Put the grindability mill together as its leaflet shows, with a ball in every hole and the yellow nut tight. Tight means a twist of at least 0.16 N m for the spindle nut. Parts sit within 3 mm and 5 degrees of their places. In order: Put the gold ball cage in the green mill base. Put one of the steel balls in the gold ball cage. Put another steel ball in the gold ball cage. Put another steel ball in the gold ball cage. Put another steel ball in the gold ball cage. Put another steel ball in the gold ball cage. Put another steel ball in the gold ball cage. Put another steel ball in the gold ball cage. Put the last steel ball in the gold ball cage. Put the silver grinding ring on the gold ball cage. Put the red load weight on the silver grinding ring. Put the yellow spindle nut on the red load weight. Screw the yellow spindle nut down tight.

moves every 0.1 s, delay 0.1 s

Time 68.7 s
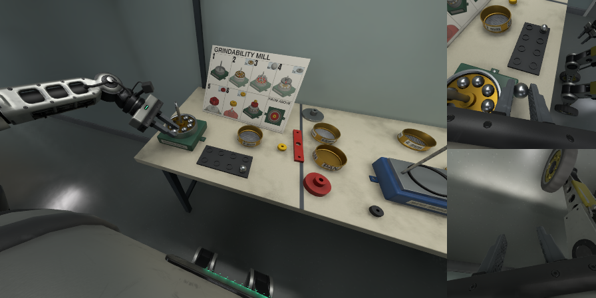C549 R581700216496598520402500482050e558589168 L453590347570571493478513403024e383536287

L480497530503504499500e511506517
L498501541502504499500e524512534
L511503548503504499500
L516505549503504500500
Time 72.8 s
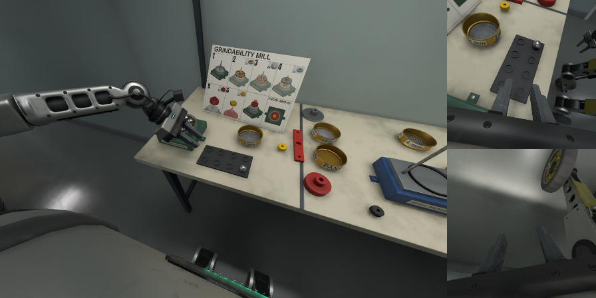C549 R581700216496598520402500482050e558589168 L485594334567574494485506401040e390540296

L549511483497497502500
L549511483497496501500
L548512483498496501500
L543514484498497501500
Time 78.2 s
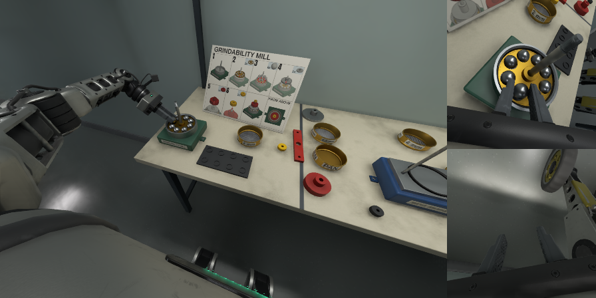C549 R581700216496598520402500482050e558589168 L448600375571569486502479402024e409548312

L500500500500500499510
L500500500500500499506
L500499500500500500500
L500491501501498501500
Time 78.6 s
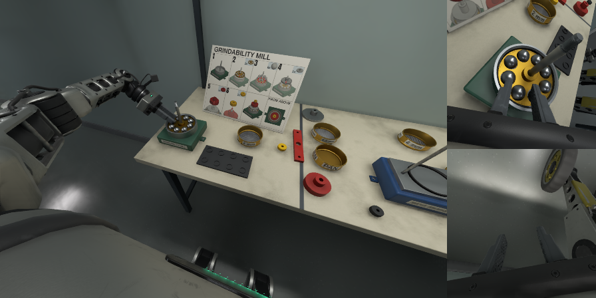C549 R581700215496598520402500482050e558589168 L448600375571569486502478402030e409548312

L500482502501495501500
L499475503502490501500
L499473506504485501500
L498473508504482501500
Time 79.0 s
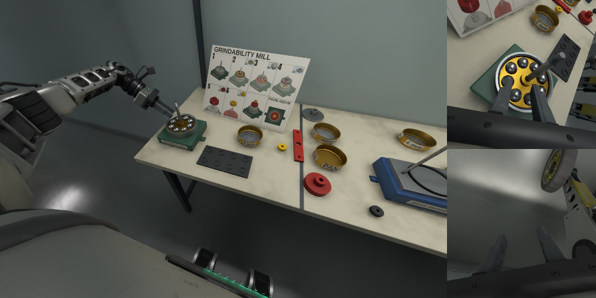C549 R581700216496598520402500482050e558589168 L448591376571571499516482403030e400543306

L497475510504482501521
L496476513504482501500
L495476514504482501500
L495475514504482501500
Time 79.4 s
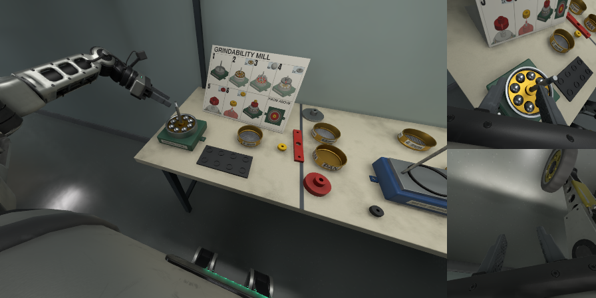C549 R581700216496598520402500482050e558589168 L446580382567571522543488410051e392538299

L494474514504481502500
L494475514504481502500
L494475514504482501500
L494475514504482501500
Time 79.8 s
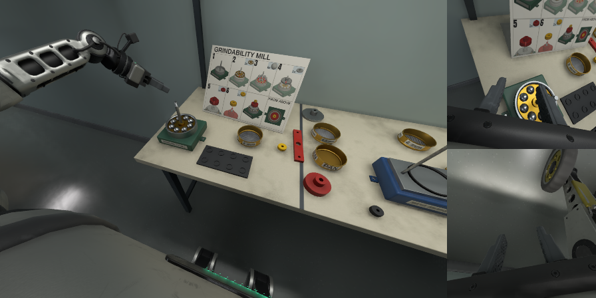C549 R581700216496598520402500482050e558589168 L444569388555571544566495425051e389534296

L494477513504483502500
L495482509503487501500
L497487506502491500500
L498493504501495500500
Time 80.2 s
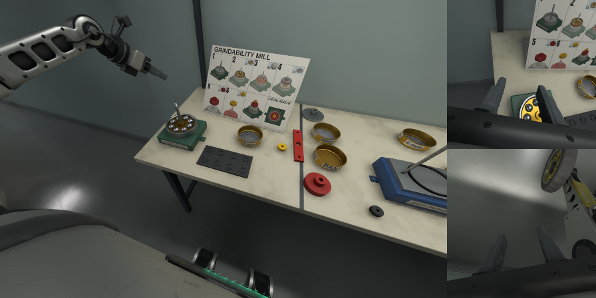C549 R581700216496598520402500482050e558589168 L442560392544569558580499440051e388533295

hold
hold
hold
B500500498
B500500491
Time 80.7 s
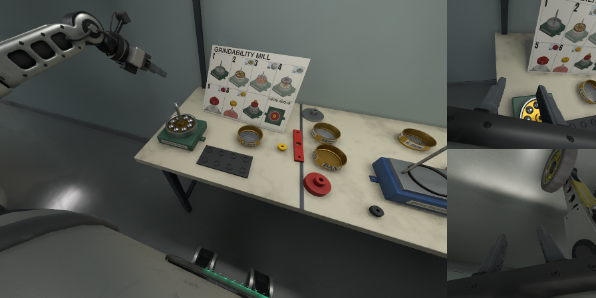C549 R581700216496598520402500482050e558589168 L442560392543569558581499441051e388532295

B500500482
B500500472
L501500500 B500500463
R500500499 B500500455
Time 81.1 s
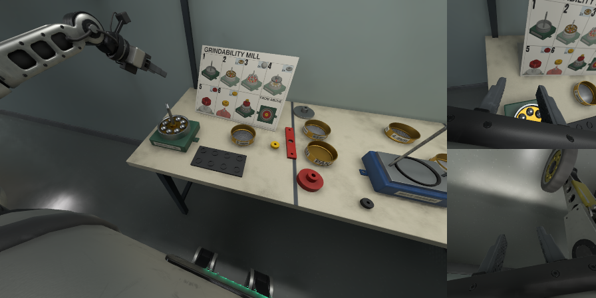C549 R581700216496598520402500482050e558589168 L442560392543569558581499441051e389532295

L501500500 B500500447
L501500500 B500500440
B500500434
L501500500 B500500429
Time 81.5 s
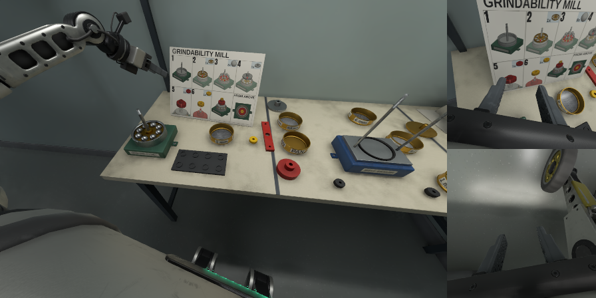C549 R581700215496598520402500482050e558589168 L442560392543569558581499441051e389532296

B500500425
B500500422
B500500420
B500500419
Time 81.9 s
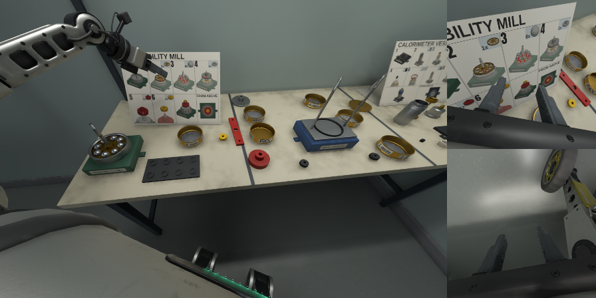C550 R581700215496598520402500482050e558589168 L442560392543569558581499441051e389532296

B500500420
B500500422
B500500425
B500500429
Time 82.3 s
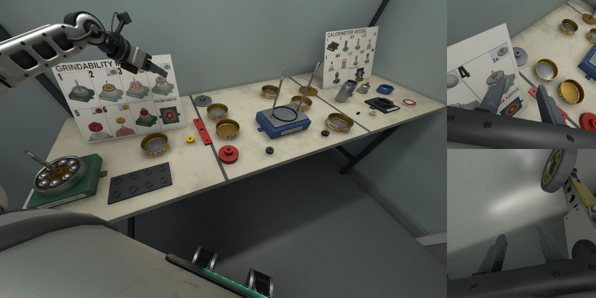C550 R581700215496598520402500482050e558589168 L442560392543569558581499441051e389532296

B500500434
B500500439
B500500446
B500500454
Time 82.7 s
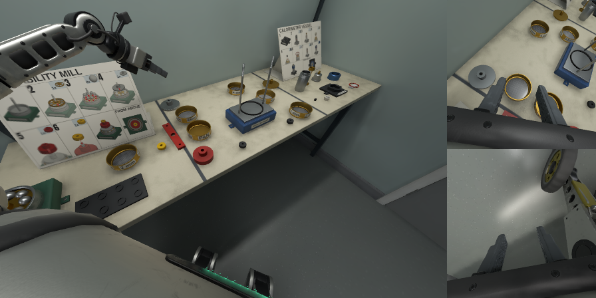C549 R581700215496598521402500482050e558589168 L442560392543569558581499441051e389532296

L499500500 B500500463
B500500472
L499500500 B500500481
B500500490
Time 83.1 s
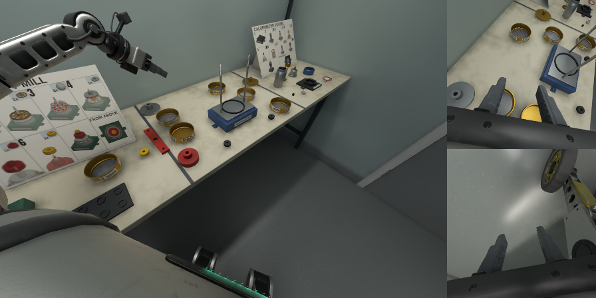C549 R581700215496598521402500482050e558589168 L442560393543569558581499441051e389532296

R500500501 L498500499 B505500497
B518500500
B534500501
L502502503 B546500500
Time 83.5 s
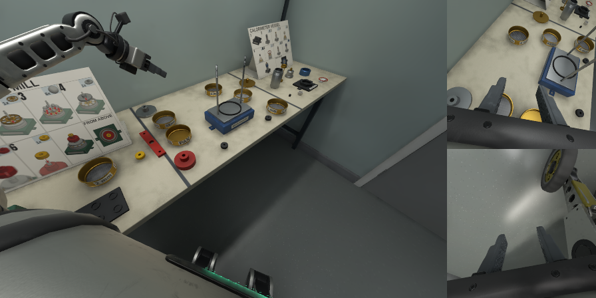C549 R581700216496598521402500482050e558589169 L442560392543569558581499441051e388533296

B551500500
B548500500
B539500500
B525500500
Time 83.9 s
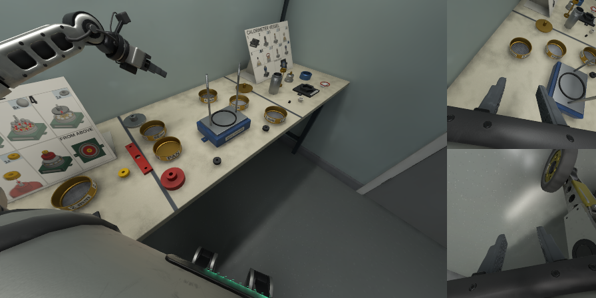C550 R581700215496598520402500482050e558589168 L442560392543569558581499441051e388532295

hold
hold
hold
hold
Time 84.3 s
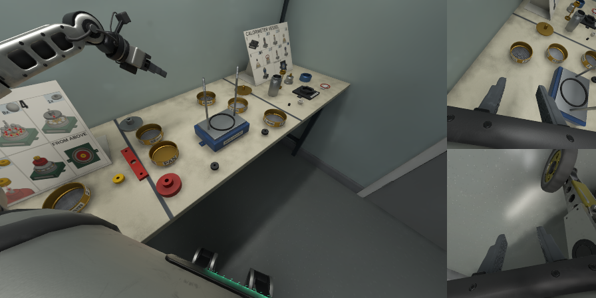C549 R581700216496598520402500482050e558589168 L442560392543569558581499441051e389532296

hold
hold
L493504505500497500500
L485509512499492500500
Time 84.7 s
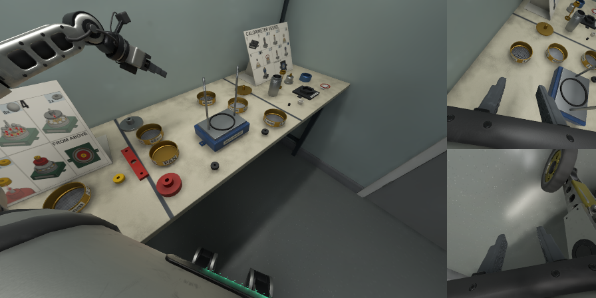C549 R581700216496598520402500482050e558589168 L441560393542569559582499442051e388533296

L478514517499488500500
L472518519499485501500
L466521518499483501500
L464524514499482500500
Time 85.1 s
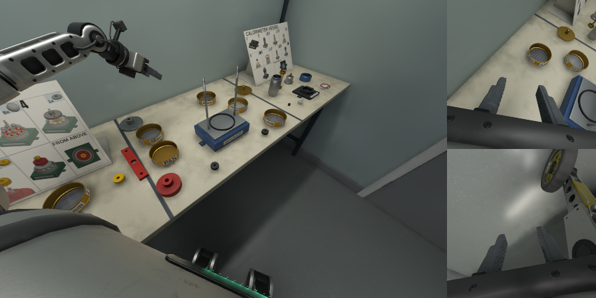C549 R581700216496598520402500482050e558589168 L429568401528570565592499461051e390534297

L463526508499482500500
L461527503499482501500
L461528497499482501500
L463527491499482500500
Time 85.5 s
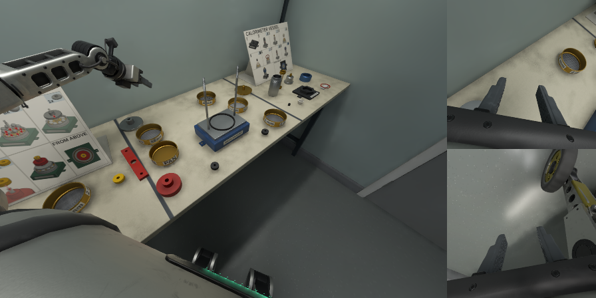C549 R581700216496598520402500482050e558589168 L412580403510572569599499487051e388536295

L466526485498482500500
L469525480498482500500
L472524474499482501500
L475523469499482501500
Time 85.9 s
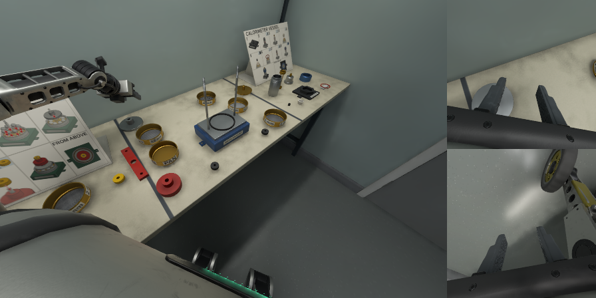C550 R581700216496598520402500482050e558589168 L398591394491573568599499514051e384536289

L480523474499484500500
L485524482499488500500
L490522493499494500500
L494516501
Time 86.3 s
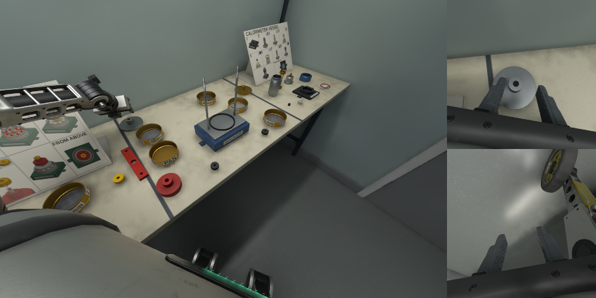C549 R581700216496598520402500482050e558589168 L391601386479574564595500531051e383536286

L498509503
L500503502
hold
hold
L498508504
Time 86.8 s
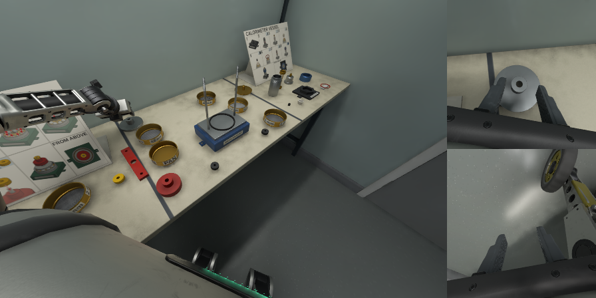C549 R581700216496598520402500482050e558589168 L391603387479574564595500532051e383537287

L496517509
L496520510
L497518508500499500500
L498514504
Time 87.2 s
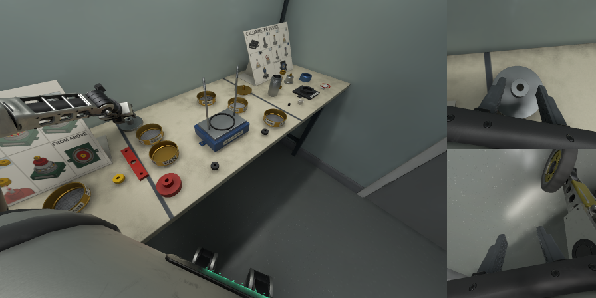C550 R581700215496598520402500482050e558589168 L389610390479574564595500532051e387541291

L499511501500500500500
L500506500
hold
hold
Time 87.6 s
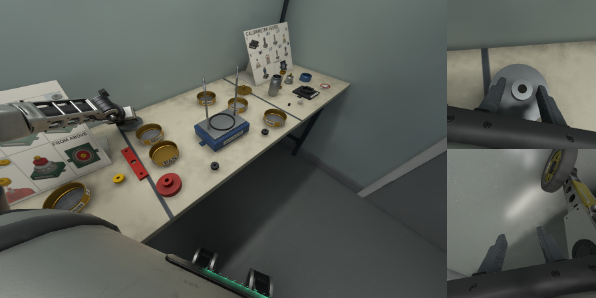C549 R581700216496598520402500482050e558589168 L389614391478574564595500532051e387542292

L500500500500500500460
L500500500500500500460
L500500500500500500460
L500500500500500500490
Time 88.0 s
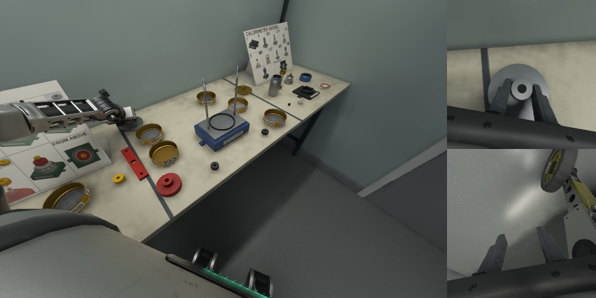C549 R581700216496598520402500482050e558589168 L389614391478574564595500532031e387542292

L500500500500500500490
L500500500500500500490
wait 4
L500489501
L500476500
L502459500
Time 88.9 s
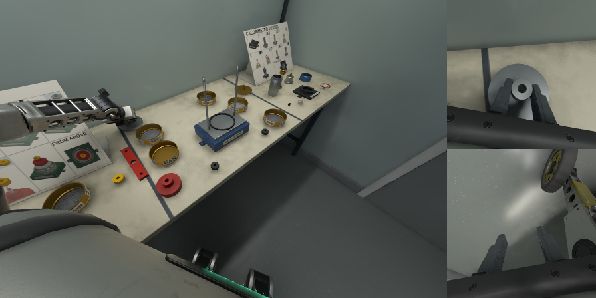C550 R581700215496598520402500482050e558589168 L389610391479575563595500532031e387540291

L506449496501502500500
L514446493501505500500
L520448489501508500500
L524449487502510500500
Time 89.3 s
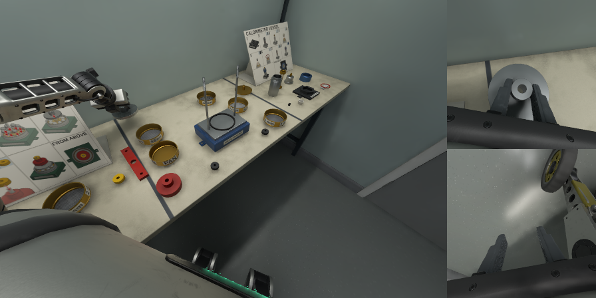C550 R581700215496598520402500482050e558589168 L394590388483575564597500526031e382534285

L525450486502510500500
L526450486501510500500
L526450486501510500500
L526450486501510500500
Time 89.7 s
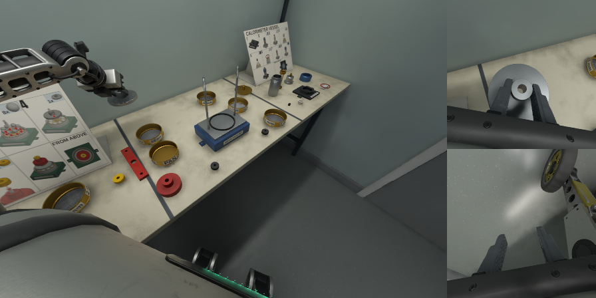C550 R581700215496598520402500482050e558589168 L405570381493575566599500511031e379530279

L526451486501510499500
L523455487502509499500
L520461488502508500500
L515470492501506500500
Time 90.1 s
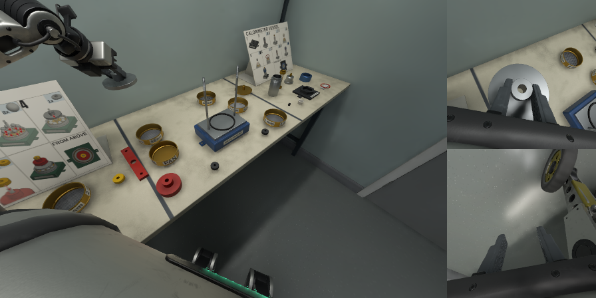C550 R581700215496598520402500482050e558589168 L415552375502575567600500498031e379528278

L511479495501504500500
L505488498
hold
hold
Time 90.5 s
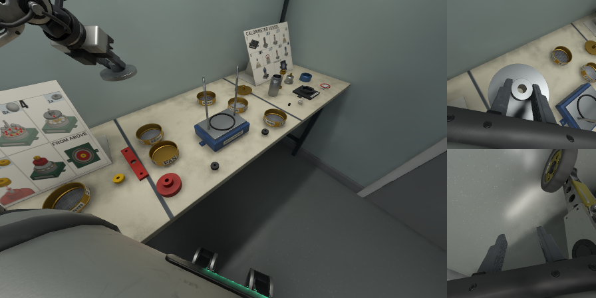C550 R581700215496598520402500482050e558589168 L417547374504574567600500494031e379528279

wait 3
L501497498
hold
L500496498
hold
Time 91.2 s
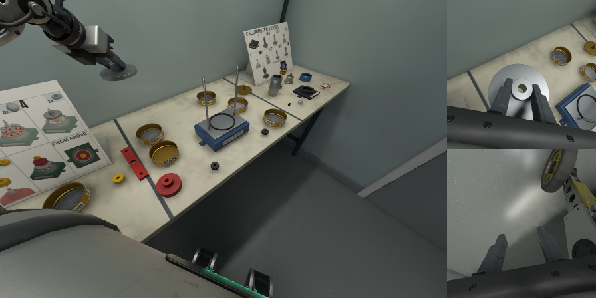C550 R581700215496598520402500482050e558589168 L417547374504574567600500494031e379528279

L500497499
hold
B498500503
B494500511
B488500523
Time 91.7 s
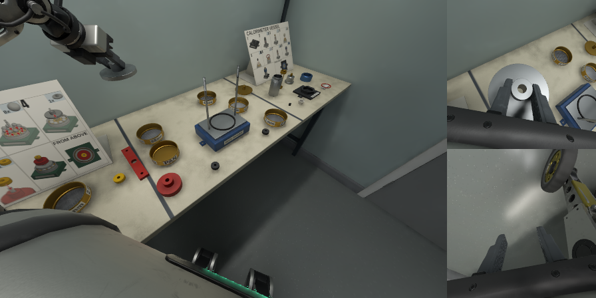C550 R581700215496598520402500482050e558589168 L417547374504574567600500494031e379528278

R500500500 B482499536
L498497497 B477499547
B472499557
B468498565
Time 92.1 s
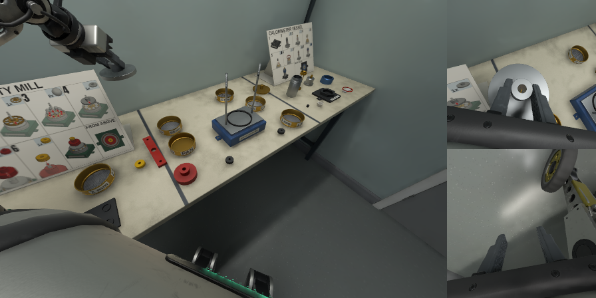C550 R581700215496598520402500482050e558589168 L417547374504574567600500494031e379528278

R500500500 B465498570
L500496498 B463498574
R500500501 B463497576
B463497576
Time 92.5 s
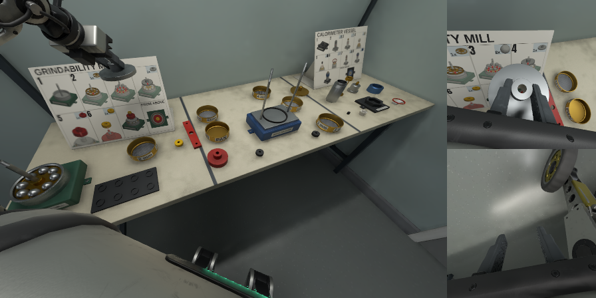C550 R581700216496598520402500482050e558589168 L417547374504574567600500494031e379528278

B464497573
B466498569
B469498563
B473499554
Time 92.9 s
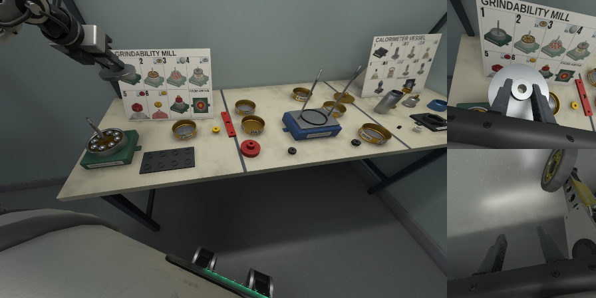C550 R581700216496598520402500482050e558589168 L417547374504574567600500494031e379528278

R500500499 B478499544
L502498500 B484499533
B490500522
L503498500
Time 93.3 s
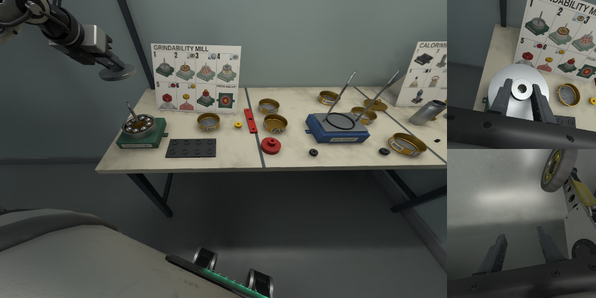C549 R581700216496598520402500482050e558589168 L417547374504574567600500494031e379528278

R500501499 L502498501
hold
hold
hold
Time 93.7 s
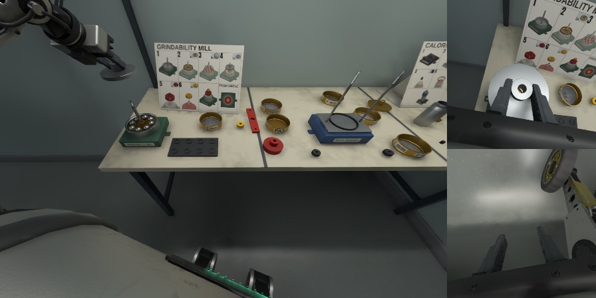C550 R581700215496598520402500482050e558589168 L417547374504574567600500494031e379528279

hold
hold
L506505496
L513514493
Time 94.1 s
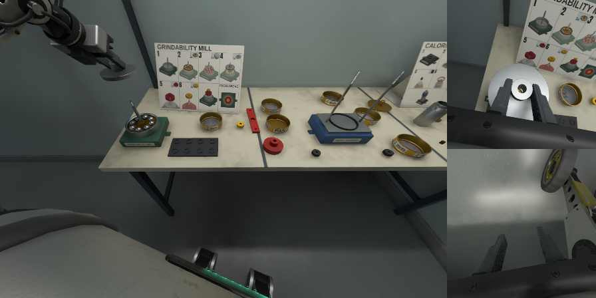C550 R581700215496598520402500482050e558589168 L418548374504574567600500494031e379528278

L521523490500501500500
L525528488
L525530488500501500500
L523526489
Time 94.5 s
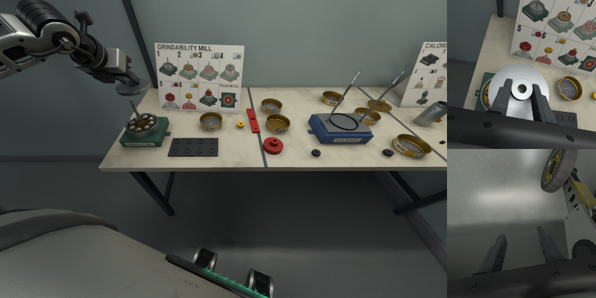C550 R581700215496598520402500482050e558589168 L428561369505574567600500493031e379529278

L517518492500501500500
L511511494
L506504496
L503500498501501500500
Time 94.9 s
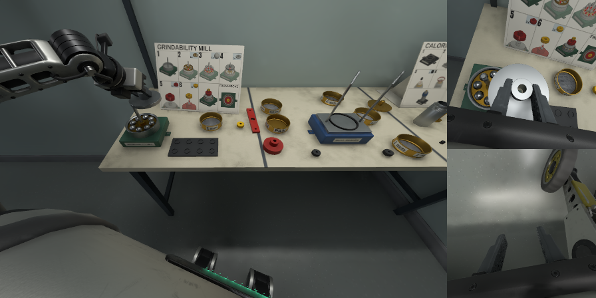C550 R581700215496598520402500482050e558589168 L433568367505575566600500492031e379530280

hold
L499497499
L498497500
L489497503
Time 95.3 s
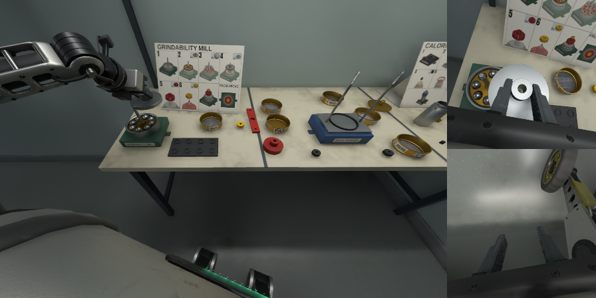C550 R581700215496598520402500482050e558589168 L433568367506574567600500492031e379530279

L478498507
L467499510
L463499512
L468500510
